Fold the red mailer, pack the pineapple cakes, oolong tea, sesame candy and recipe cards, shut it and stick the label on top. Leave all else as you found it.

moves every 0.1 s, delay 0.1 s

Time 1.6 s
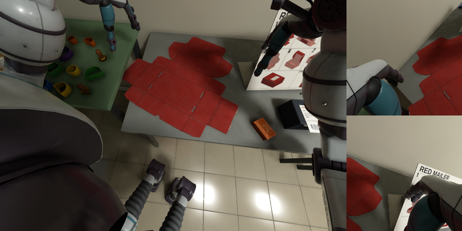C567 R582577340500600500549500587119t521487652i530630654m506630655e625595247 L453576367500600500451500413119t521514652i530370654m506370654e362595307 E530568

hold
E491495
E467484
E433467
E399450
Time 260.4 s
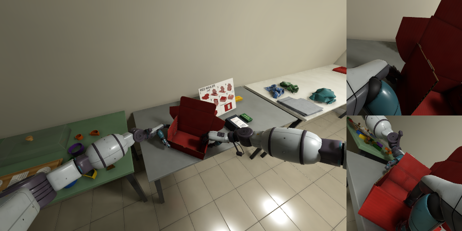C542 R558671368471594518415466541017t522537655i530574656m505575655e657569276 L496670383578560485484496401119t521522647i530361649m506361650e375619280 E500542

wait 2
R499500500501501503500 Li501504501
R500499500502501506500
R502499499503500507500
R502499499504500507500
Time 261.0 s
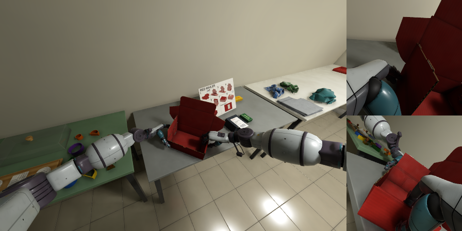C542 R558671368469593519417463541017t522537655i530574656m506575655e658572273 L496670383578560485484496401119t521522647i530362649m506361650e375619280 E500542

R501499500504500507500
R500499500503500506500
R500499501502501504500
hold
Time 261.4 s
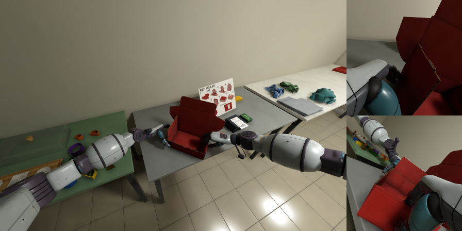C542 R558670368461589523420455539018t522537655i530574656m506575656e658579268 L496670383578560485484496401119t521522647i530362649m506361650e375619280 E500542

R499499500501500502500
Li500502501
R499499500
Ri500494499m500493499
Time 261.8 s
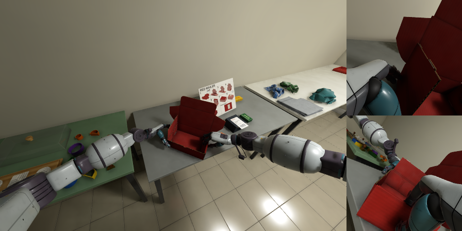C542 R559670368460589523420454539018t522537655i530574656m506576656e658579268 L496670383578560485484496401119t521522647i530362649m506361650e375619280 E500542

Ri500488496m501486494
Rm501485493
Rt502520495
hold
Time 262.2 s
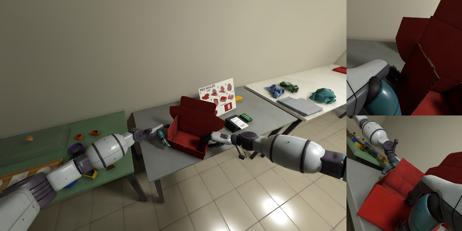C542 R559670368460589523420454539017t522538655i530575656m506576656e658579267 L496670383578560485484496401119t521522647i530361649m506361650e375619280 E500542

hold
Li501503501
hold
hold
hold
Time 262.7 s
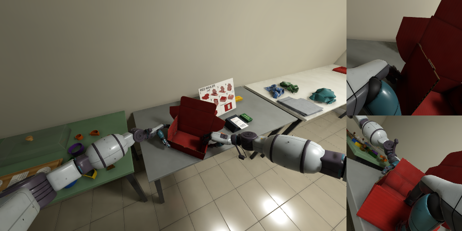C542 R559670368460589523420454539017t522537655i530574656m506575656e658579267 L496670383578560485484496401119t521522647i530362648m506361650e375619280 E500542

Rt498492499i500507500m500508499
Rt498490499 Li500503502
Rt499491498i499507500m501507499
Rt499492499i499508500m501509500
Rt501498500i499509500m501511501 Li500502500
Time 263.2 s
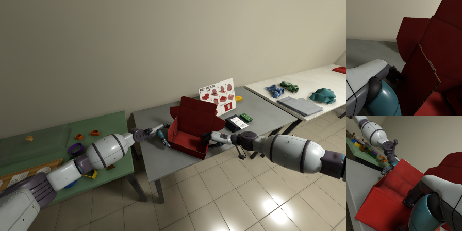C542 R558670368460588524421453539034t521528654i530581656m506582655e658579267 L496670383578560485484496401119t521522647i530363650m506361650e375619280 E500542

Rt501501501i501510501m500511502 Li500501500
hold
hold
Ri501490500m499492500 Li501500500
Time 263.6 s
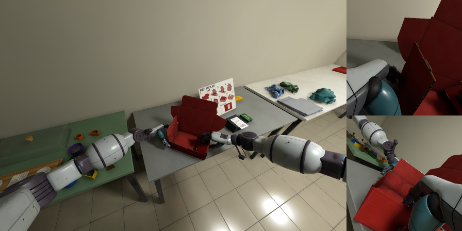C542 R558670368459588524421453539048t521526655i530593657m507594657e658580267 L496670383578560484483496401119t521522647i530364649m506361650e375619280 E500542

Ri501490500
Li501499499
Rt501503500i500498500m500496499
Rm500496499
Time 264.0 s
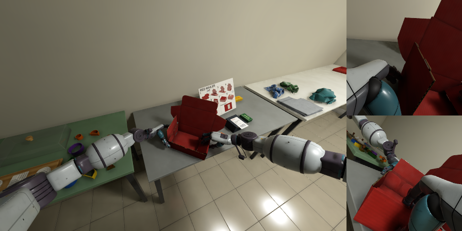C542 R558670368459588524421453539041t521525655i532586657m506587657e658580267 L496671383578560484483496401119t521522647i530363649m506361650e375619280 E500542

Rm500495499
R499501500500500499500
R498502501498500496500i500498500m501500500
R496504502496500492500m500501500 Li500500501
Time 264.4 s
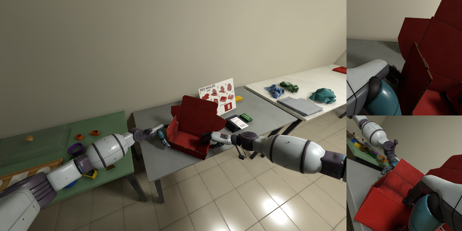C542 R558670368460589524420454539040t521526655i531586657m506585656e658579267 L496670383578560484483496401119t521522647i530362648m506361650e375619281 E500542

R495506502495501489500i500498500m500502500
R495507502494501488500m500502500e494472528
R496507502494500488500
R496508502494500488500m500499500e487468535 Li501502500
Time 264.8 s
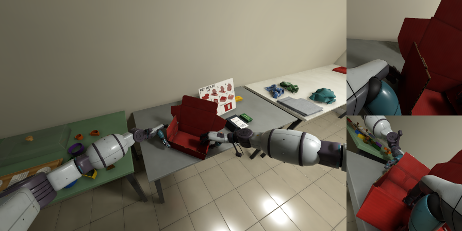C542 R557672368472594518416467542040t521526655i531585658m506587656e657570276 L496670383578560484484496401119t521522647i530361649m506361650e375619281 E500542

R497507503495500489500
R498506502496500491500
R499505501
hold
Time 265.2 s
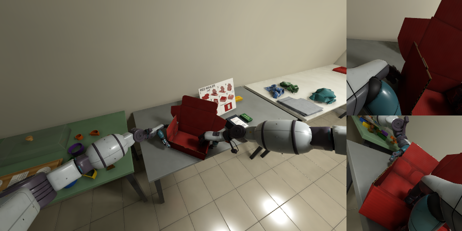C542 R557675368486598512412482544040t521526655i531585658m506586656e652558289 L496670383578560484484496401119t521522647i530362648m506361650e375619280 E500542

hold
R501500500500500499500
Li501502501
hold
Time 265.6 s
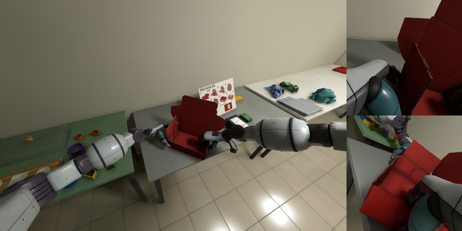C542 R557675368488599511412484544039t522526655i531585658m506586656e650556291 L496670383578560484484496401119t521522647i530362648m506361650e375619281 E500542

R499501500t501506499i499502500m500501498
Rt502521498i498488498m499491501
Ri499487498m500486495
Rt501517498i499487497m501486494
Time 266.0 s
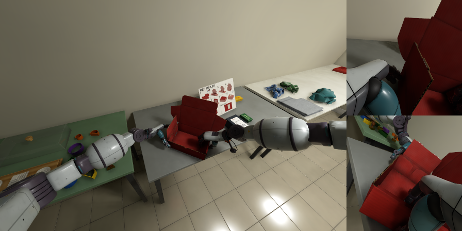C542 R557675368488599511412485544036t522529655i531585657m506586656e650555291 L496670383578560484484496401119t521522647i530362649m506361650e375619280 E500542

Ri500493498m502486494
Rt500511498i500495499m501486494
Ri500496499m501486493
Rt500513497i500498500 Li500502502
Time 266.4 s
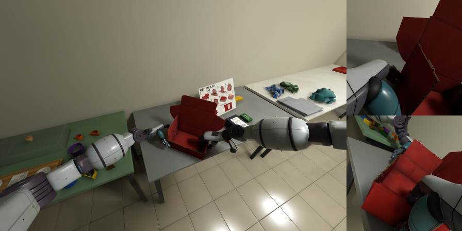C542 R557675368489599511411485544021t523534656i530576656m507575653e650555291 L496670383578560485484496401119t521522647i530361648m506361650e375619280 E500542

hold
hold
hold
Rt500523495i500493498m499487493
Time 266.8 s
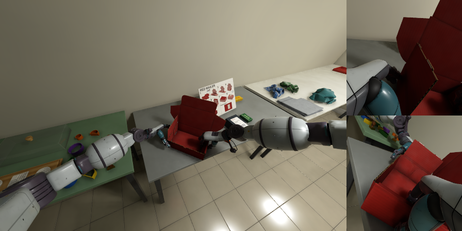C542 R557675368489599511411485544021t523533655i530575656m508574652e650555291 L496670383578560485484496401119t521522647i530361649m506361650e375619280 E500542

Rt500525494i500488496 Li500503500
hold
Rm500487493
hold
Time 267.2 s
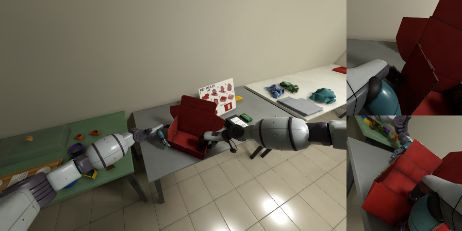C542 R557676368489599511411485544015t523536655i531571655m506572651e650555291 L496670383578560485484496401119t521522647i529362648m506361650e375619280 E500542

Li501503501
Ri499493498
hold
hold
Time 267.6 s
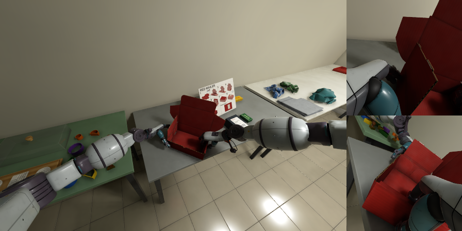C542 R557676368489599511411485544013t522537655i530570655m505571651e650555291 L496670383578560485484496401119t521522647i529362648m506361650e375619280 E500542

Li502503502
Rt502529490i500491496m501487492
hold
hold
Ri500494498 Li502506502
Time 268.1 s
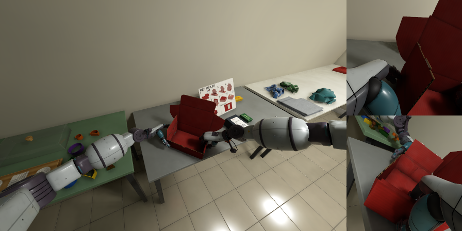C542 R557676368489599511411485544005t523542654i530566653m505567648e650555291 L496670383578560485484496401119t521522647i530359648m506361650e375619280 E500542

hold
Li502507503
hold
Li501507503
hold
Li502508503
hold
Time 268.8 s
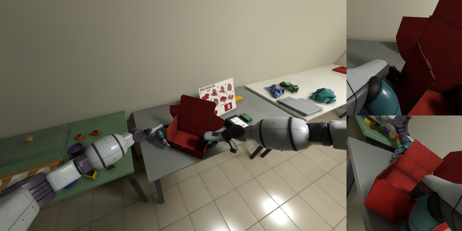C542 R557676368489599511411485544005t523542654i531566653m505567648e650555291 L496670383579560486485496401119t521522647i530361648m506361650e375619280 E500542

hold
Rt501524493i499492496m502488492
Rt501524492
Li501508503
hold
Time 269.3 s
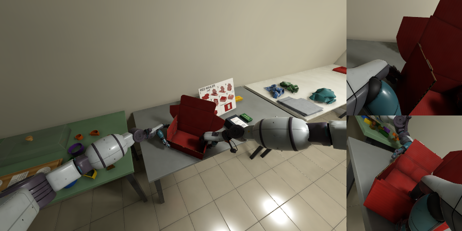C542 R557676368489599511411485544005t523541654i531566653m508567648e650555291 L496670383579560486485496401119t521522647i530362649m506361650e375619280 E500542

hold
hold
Rt501525492
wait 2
L491501502t500497502i500505503m500504502
L479500505t500493504i500507504m500508504
L470499507t500490505i500509504m500511504
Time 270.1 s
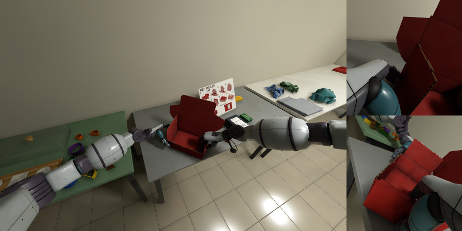C542 R557676368489599510411485544005t523542654i531566653m509567648e650555291 L495670383579560485484496401119t521522647i530364650m506362650e374618280 E500542

L468499506501502500500t501489505i500510504m500511503
L465500503502502500500t501490503i500511502m500511501
L463499498502502500500t500491501i500508501m500510500
L463497492503503500500t500493500i500508500m500510500
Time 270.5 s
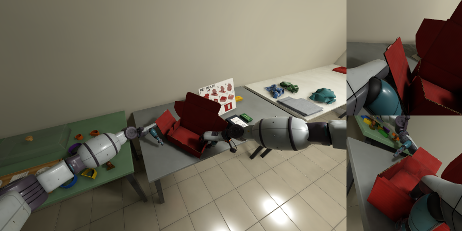C542 R557675368489599511411485544004t525543654i531568653m509566647e650555291 L482670386578561484482498402114t521510653i530375655m506375654e370616277 E500542

L465496486505505500500t500492500i500508500m500510500
Rt499523492 L472494477507507500500t500491500i500510500m500511500
L478492469509508500500t500490500i500510500m500511500e482497470
L484490463511509499500t500489500i500511500m500511500
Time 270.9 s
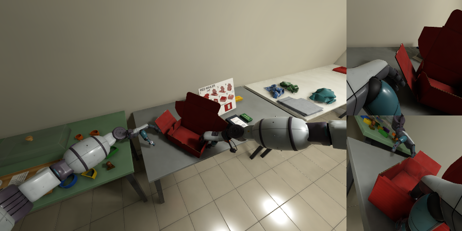C542 R557675368489599511411485544004t525543654i531568653m509566647e650555291 L467668378577562484475506403088t522498653i530388655m506390654e361615264 E500542

L488489460511510499500t500489500i500511500m500511500
L494489460511510500500t500489500i500511500m500511500
L499487464512511500500t500490500i500511500m500511500
L509486470512512499500t500490500i500511500m500511500e496503482
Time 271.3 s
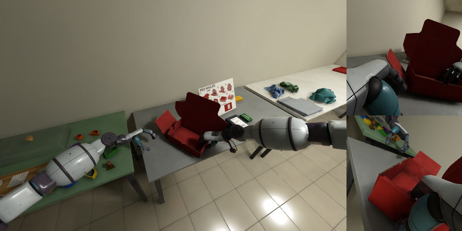C542 R557676369489599511411485544004t525543654i531568653m509566647e650555292 L462664363574565485463522410062t521485653i530402655m506404654e356615251 E500542

L519485476512512499500t500491500i500511500m500511500
L528484480513512499500t500491500i500511500m500505500
L533483482514512500500t500490500i500506500m500505500
L536484482513512500500t500499500m500501500
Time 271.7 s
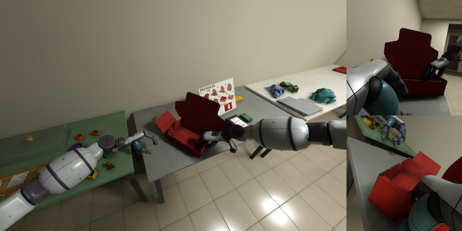C542 R557675368489599511411485544004t525543654i531568653m509566647e650555292 L470657353572568485449538423038t521474653i530416655m506415654e358618248 E500542

L537484484513512500500t501490498i500508498m500506499
L538485485514512499500t500499500i500501500m500502500e515513510
L539485487514512499500m500499500
L542487491514512500500t500493498i500503499m500502499
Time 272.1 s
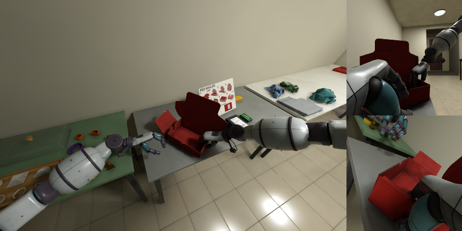C542 R557675368489599511411485544004t525543654i531568653m509566647e650555292 L483652347570571487438550439027t522467653i530421654m506419654e362622251 E500542

L546490495514513500500t500499500i500499500m500500501
L548493499514513500500t500497500i500501500m500500501
L550495500514513500500t500494499i500503499m500501500e534517529
L549496501515512500500t500501501i500498501m500499500
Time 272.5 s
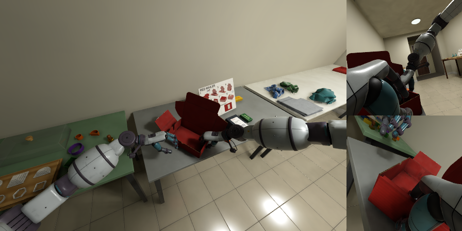C542 R557675368489599511411485544004t525543654i531568653m509566647e650555292 L502648345568573490429560462026t522465653i530420654m506418655e373629259 E500542

L547496502515512500500
L543499504514511500500i500496501m500499500
L540500505513511500500
L535503507512510500500e531505525
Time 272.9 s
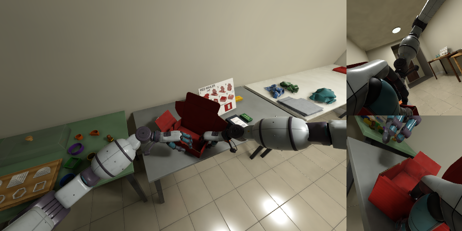C542 R557675368489599511411485544004t525543654i531568653m509566647e650555292 L523647346566575494425566491028t522466654i530418655m506418654e391636273 E500542

L533503507512510500500
L532503508512510500500
L531504507511509500500
L519503505507505500500
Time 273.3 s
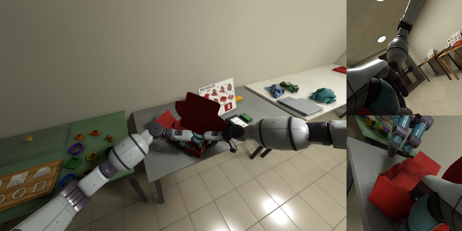C542 R557675368489599511411485544004t525543654i531568653m509566647e650555292 L537648349566575497426565513028t522466654i530418655m506418654e404637282 E500542

L507501501
hold
L499499499500500500500
Li500499500
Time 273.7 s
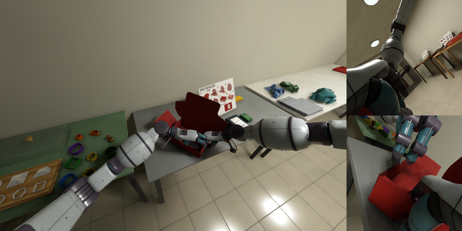C542 R557675368489599511411485544004t525543654i531568653m509566647e650555291 L540649350566575498426565518028t522466654i530418655m506418654e406637283 E500542

Lt518492500i501484501m500494502
Lt548471490i503452497m499473506
Lt562448471i505430483m499433499
Lt545432453i507426466m500407475
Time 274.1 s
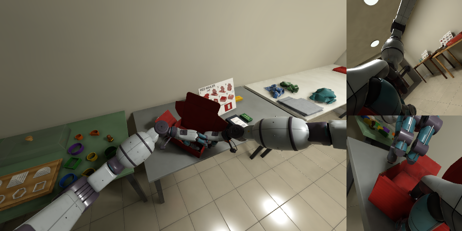C542 R557675368489599511411485544004t525543654i531568653m509566647e650555291 L540649350566575498426565518037t555451651i531387655m506401659e406637283 E500542

Lt506430445i505456474m501424467
Lt491456463i502480484
Lt486479484i501492493m501493493
Lt494499501i496508508m500512510
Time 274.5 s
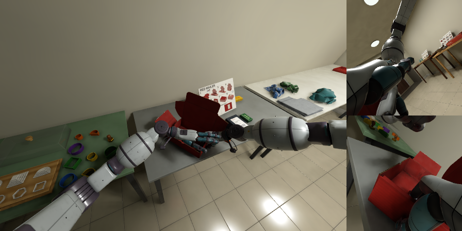C542 R557675368489599511411485544004t525543654i531568653m509566647e650555292 L540648350566575498426565518035t580376593i537329626m506313629e406637283 E500542

Lt495515511i489545529m499558527
Lt487533516i489586534m500609504
Lt473548511i494596519m502613457
Lt461555497i499566503m503571443
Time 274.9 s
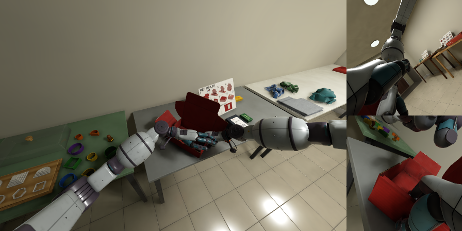C542 R557675368489599511411485544004t525543654i531568653m509566647e650555292 L540649350566576498426565518000t568396607i526387657m505401651e406637283 E500542

Lt469538493i500530496
Lt481523495i500507498m501504488
Lt492504495i500503499m501501493
L500501500t496504497i500506499m500500494
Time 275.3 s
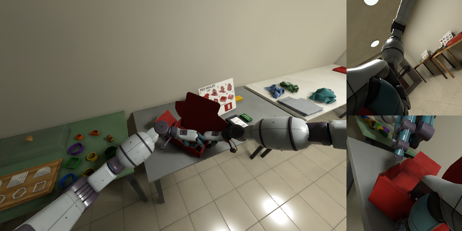C542 R557675368489599511411485544004t525543654i531568653m509566647e650555292 L540649350566575498426565518000t534442603i525434655m508446599e406637283 E500542

L501505502
L501510504t498502499i501505499
L502512505
L502512505t499500500
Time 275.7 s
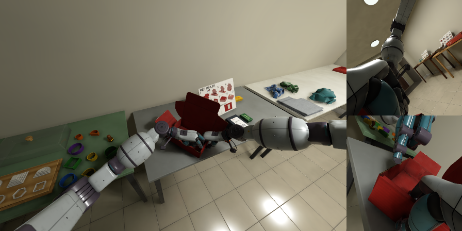C542 R557675368489599511411485544004t525543654i531568653m509566647e650555292 L540651351566575498426565518000t530445600i526439654m508446593e407637283 E500542

L502512505
L502512504i500501500
L501507503
hold
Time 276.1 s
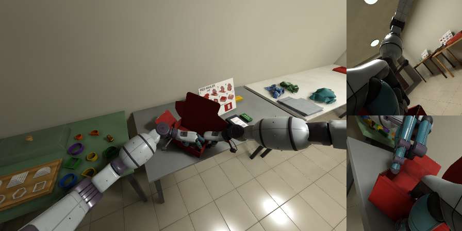C542 R557675368489599511411485544004t525543654i531568653m509566647e650555292 L541656353566575498426565518000t529445600i526440654m508446593e410639283 E500542

hold
hold
L501500500
L503501500
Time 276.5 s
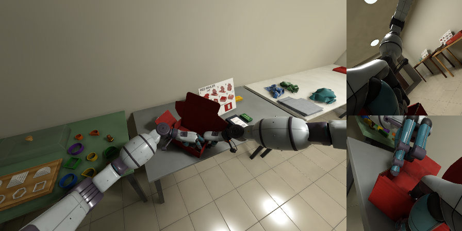C542 R557675368489599511411485544004t525543654i531568653m509566647e650555292 L541656353566575498426565518000t529446600i526440654m508446593e410639283 E500542

L505501499
L506502499
L505503500e501498503
L502505501
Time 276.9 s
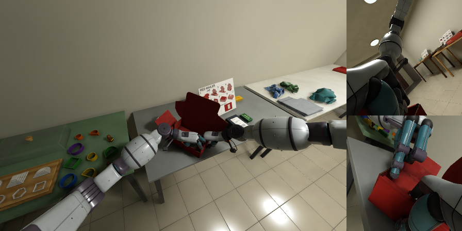C542 R557675368489599511411485544004t525543654i531568653m509566647e650555292 L544657353566575498426565518000t529446600i526440654m508446593e411639284 E500542

L500506501
L499507500
L500505500
L500505500
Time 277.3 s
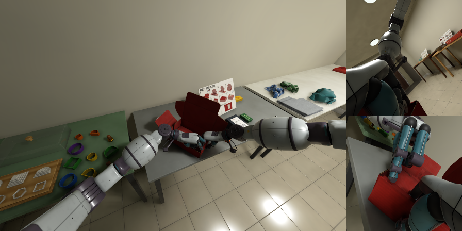C542 R557675368489599511411485544004t525543654i531568653m509566647e650555292 L544659354566575498426565518000t529446600i526440654m508446593e412639284 E500542

L501507500
L500509500
L500511500
L500510500500500501500
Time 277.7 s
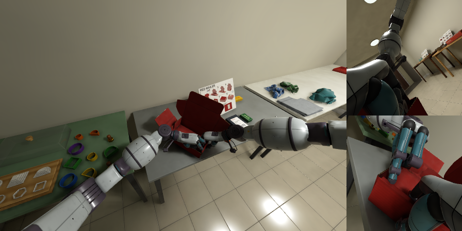C542 R557676368489599511411485544004t525543654i531568653m509566647e650556292 L543660354566575498426565518000t529445600i526437655m508446593e412640283 E500542

L501511500
R500500500500500500500 L501500500500500500500i500505499
hold
Li501506498
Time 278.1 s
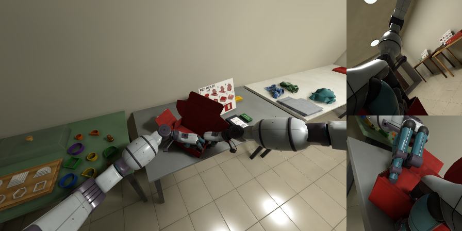C542 R557676368489599510411485544004t525543654i531568653m509566647e650556292 L543660354566575498427565518000t529445600i525438654m508446593e412640283 E500542

L501502500500500501500i501505498
hold
Li501506498
L500501499500500501500
